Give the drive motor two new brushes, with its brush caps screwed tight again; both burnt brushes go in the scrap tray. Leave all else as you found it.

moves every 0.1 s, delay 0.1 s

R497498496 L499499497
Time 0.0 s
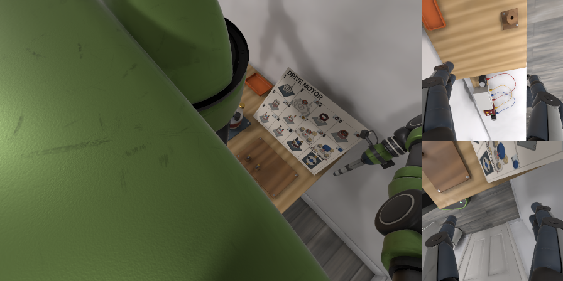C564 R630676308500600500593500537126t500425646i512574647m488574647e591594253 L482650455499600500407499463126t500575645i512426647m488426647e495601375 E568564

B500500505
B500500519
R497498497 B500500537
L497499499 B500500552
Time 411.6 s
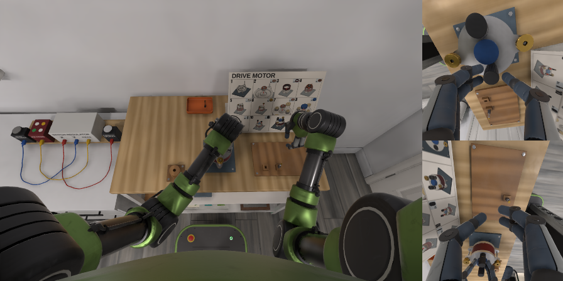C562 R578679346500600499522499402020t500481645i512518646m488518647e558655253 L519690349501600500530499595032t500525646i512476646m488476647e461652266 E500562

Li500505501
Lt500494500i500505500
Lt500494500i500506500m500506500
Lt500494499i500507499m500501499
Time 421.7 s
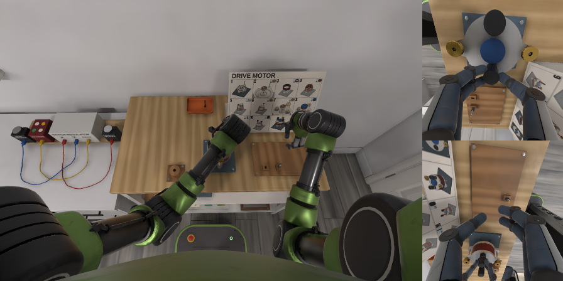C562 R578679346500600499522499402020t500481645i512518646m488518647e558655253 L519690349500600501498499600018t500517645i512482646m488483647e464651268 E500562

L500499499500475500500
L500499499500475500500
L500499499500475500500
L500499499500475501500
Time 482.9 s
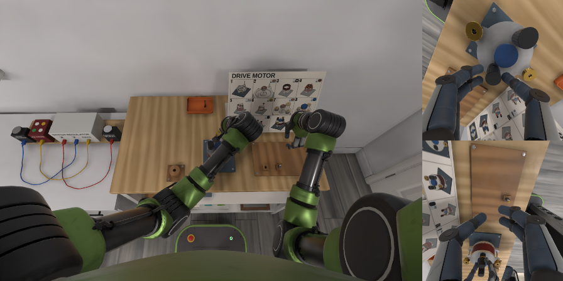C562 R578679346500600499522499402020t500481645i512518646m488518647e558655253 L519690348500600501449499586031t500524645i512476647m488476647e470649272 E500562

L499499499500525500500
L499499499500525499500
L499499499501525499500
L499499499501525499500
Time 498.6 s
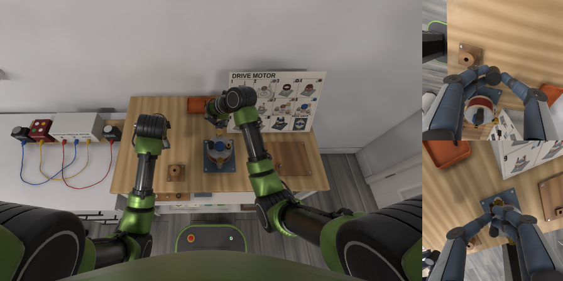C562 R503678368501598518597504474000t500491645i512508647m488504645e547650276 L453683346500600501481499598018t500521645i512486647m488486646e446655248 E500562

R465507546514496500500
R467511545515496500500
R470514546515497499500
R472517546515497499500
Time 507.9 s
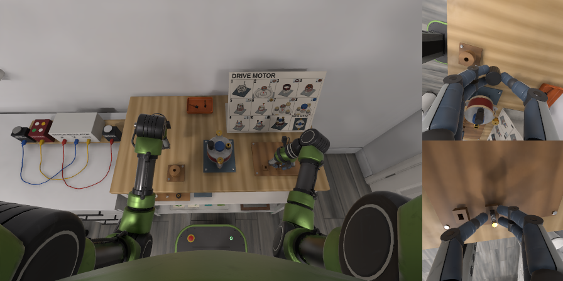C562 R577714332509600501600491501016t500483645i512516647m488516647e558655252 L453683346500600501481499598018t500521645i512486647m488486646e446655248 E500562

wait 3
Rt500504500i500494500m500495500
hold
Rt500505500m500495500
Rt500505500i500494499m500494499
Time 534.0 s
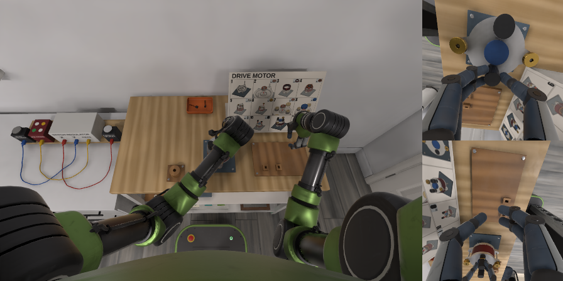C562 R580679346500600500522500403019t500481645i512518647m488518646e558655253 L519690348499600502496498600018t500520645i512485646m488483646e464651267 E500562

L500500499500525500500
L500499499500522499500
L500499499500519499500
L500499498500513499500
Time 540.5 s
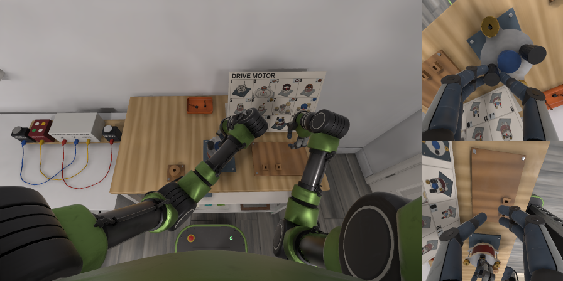C562 R580679346500600500522500403019t500481645i512518647m488518646e558655253 L519690348498600502419498559018t500519646i512484646m488482647e474646276 E500562

L499499498500525500500t500490496i500507498
L499499498500525500500t500489496m500510497
L499499498500525500500
L499499499501525500500
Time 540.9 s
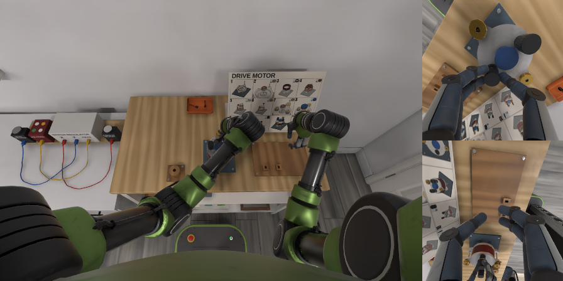C562 R580679346500600500522500403019t500481645i512518647m488518646e558655253 L519690348499600502438498579018t500519645i512485646m488483647e471648272 E500562

L499499499501525500500
L499499499500526500500
L500499499500526500500
L500498499500525500500
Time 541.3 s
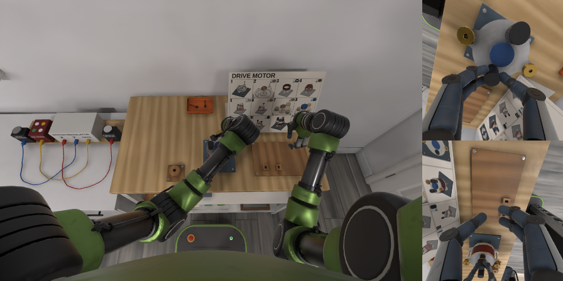C562 R580679346500600500522500403019t500481645i512518647m488518646e558655253 L518690348499600502467497594018t500519645i512485646m488483647e466650269 E500562

L500498499500525500500
L500499499500525500500
L499499498500525500500
L499499498500525499500
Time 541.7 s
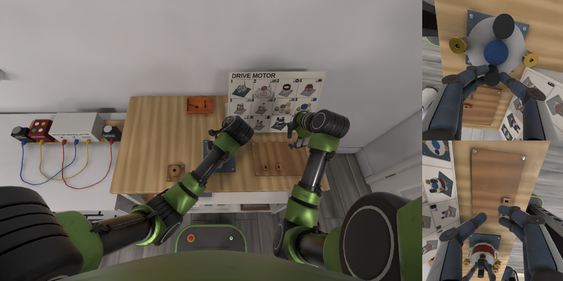C562 R580679346500600500522500403019t500481645i512518647m488518646e558655253 L518690348499600502492498600018t500519645i512485646m488483647e464651267 E500562

L499499498500525499500
L499499498500523500500
L499499498501519500500
L499499498500513500500
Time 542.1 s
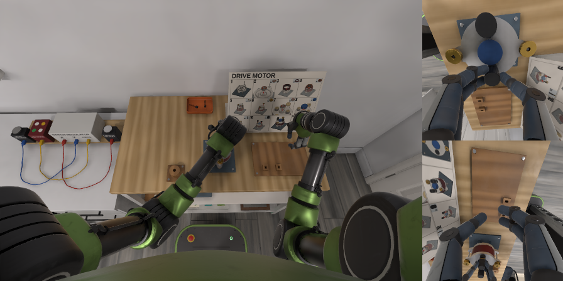C562 R580679346500600500522500403019t500481645i512518647m488518646e558655253 L518690348500600502520498598018t500519645i512485646m488483647e461652265 E500562

hold
hold
hold
hold
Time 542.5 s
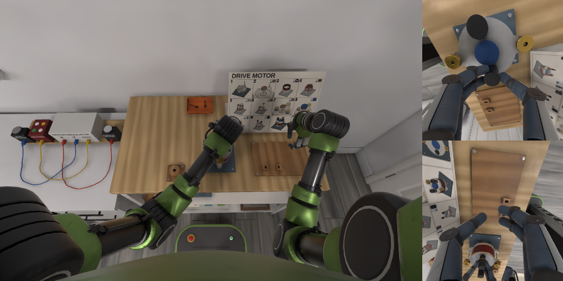C562 R580679346500600500522500403019t500481645i512518647m488518646e558655253 L518690349500600502531498595018t500519645i512485646m488483647e461652265 E500562

Lt500492497i500504498m500506498
Lt500498500i500501500m500501500
Lt500501500i500499500m500499500
Lt500502500i500497500m500497500
Lt500503500i500496500m500496500
Lt500505500i500493500m500494500
Lt500505499
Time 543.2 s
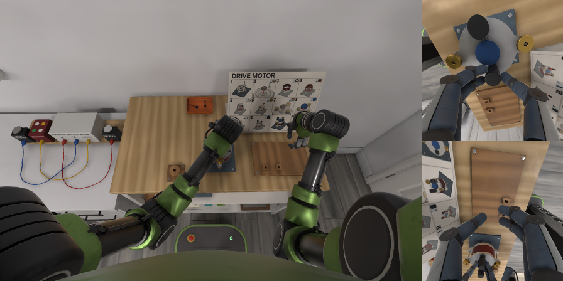C562 R580679346500600500522500403019t500481645i512518647m488518646e558655254 L518690349500600502531498595025t500523646i512482646m488480647e461652265 E500562

Lt500502499
hold
Lt500499500i500499500m500500499
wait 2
L500499499501499500500t500499500
L500499499501495500500
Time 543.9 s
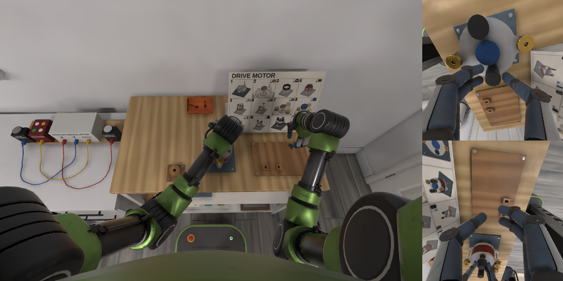C562 R580679347500600500522500403019t500481645i512518647m488518646e558655254 L518690349500600502531498595031t500525645i512477647m488477646e461652265 E500562

L499499499500490500500
L499499499500483499500
L499499499500479499500
L499500499500476500500
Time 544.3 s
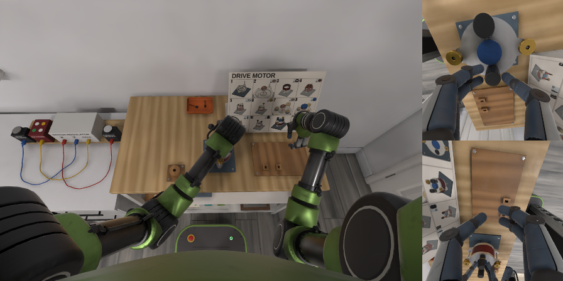C562 R580679347500600500522500403019t500481645i512518647m488518646e558655254 L518690349500600502519498598031t500525645i512477647m488477646e461652266 E500562

L499499499500475500500
L499499499500475500500
L499499499501475500500
L499500499501475500500
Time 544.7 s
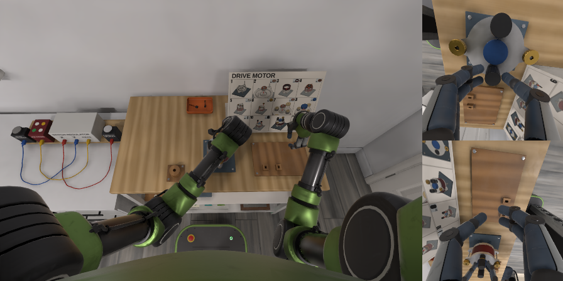C562 R580679346500600500522500403019t500481645i512518647m488518646e558655254 L518690348500600502490498600031t500525645i512477647m488477646e464651267 E500562

L499499499501475500500
L500499499500475500500
L499499499500475500500
L499499499500475500500
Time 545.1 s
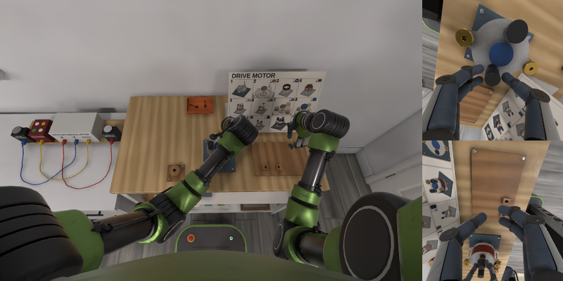C562 R580679347500600500522500403019t500481645i512518647m488518646e558655254 L518690348499600503462497593031t500525645i512477647m488477646e467650269 E500562

L499499499500475500500
L499499499500475500500
L499499499500475500500
L498499499500475500500
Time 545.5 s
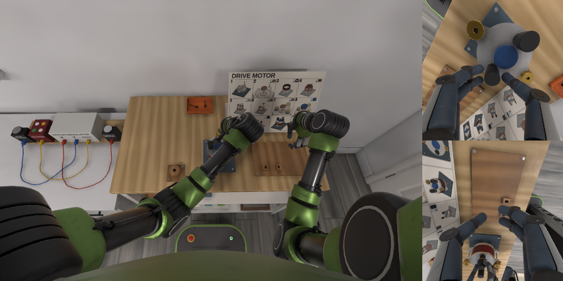C562 R580679346500600500522500403019t500481645i512518647m488518646e558655254 L519690348499600503437497578031t500525645i512477647m488477646e470648272 E500562

L499499499500476500500
L499499499500479500500
L499500499500484500500
L499499499500490500500
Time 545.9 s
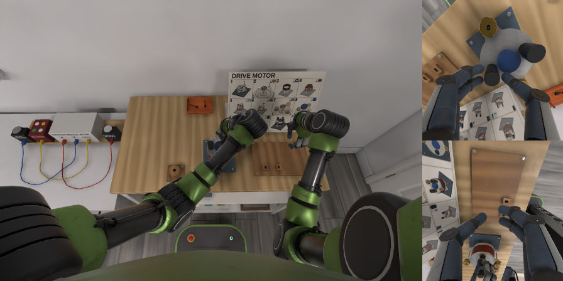C562 R580679346500600500522500403019t500481645i512518647m488518646e558655254 L519690348498600502418497557031t500525645i512477647m488477646e474646276 E500562

hold
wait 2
Lt500499500i500502500m500501500
Lt500496500i500505500m500504500
hold
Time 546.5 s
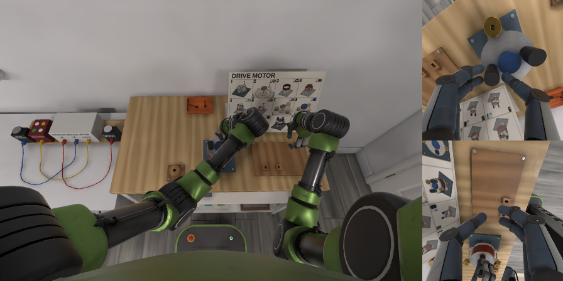C562 R580679346500600500522500403019t500481645i512518647m488518646e558655254 L519690348498600502415497553030t500524645i512478647m488477646e474646277 E500562

Lt500496500i500505500m500504500
Lt500496500i500505500m500504500
Lt500496500i500505500m500504500
Lt500501500i500505500m500499500
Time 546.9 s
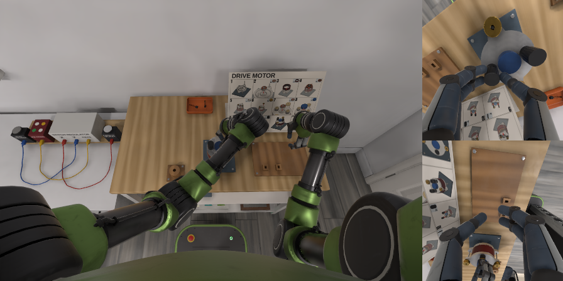C562 R580679346500600500522500403019t500481645i512518647m488518646e558655254 L519690348498600502415497553021t500520646i512483647m488481647e474646277 E500562

Lt500498499i500502499m500502499
Lt500494498i500504498m500505499
Lt500492498i500504498m500506499
Lt500493498m500505499
Li500505498m500505498
Lt500493498
L499499499500501500500
L499499499500505500500
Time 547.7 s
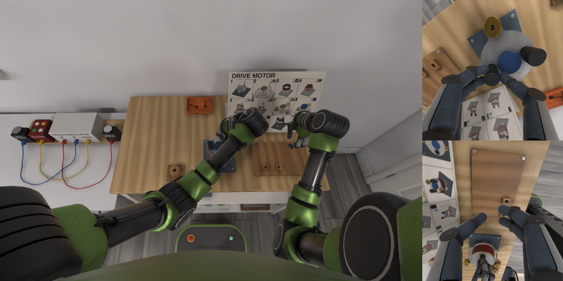C562 R580679346500600500522500403019t500481645i512518647m488518646e558655254 L519690348498600502416497553019t500519645i512484646m488482646e474646277 E500562

L499499499500511500500
L499499499500517500500
L499500499500522500500
L499499499500524500500
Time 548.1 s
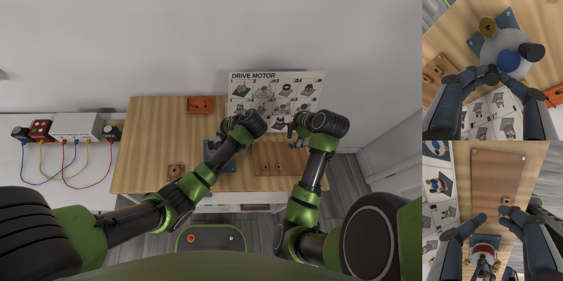C562 R580679346500600500522500403019t500481645i512518647m488518646e558655253 L518690348498600502425498566019t500519645i512484646m488482646e473647275 E500562

L499499499500525500500
L499500499500525500500
L500500499500525500500
L500500498501525500500
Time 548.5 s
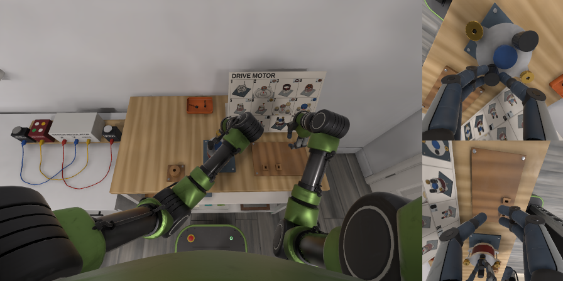C562 R580679346500600500522500403019t500481645i512518647m488518646e558655253 L518690348499600502444498583019t500519645i512484646m488482646e470648272 E500562

L500499498501525500500
L499499498500525500500t500492497
L499499499500525500500t500491496i500506498m500506498
L499499499500525500500t500490496m500507498
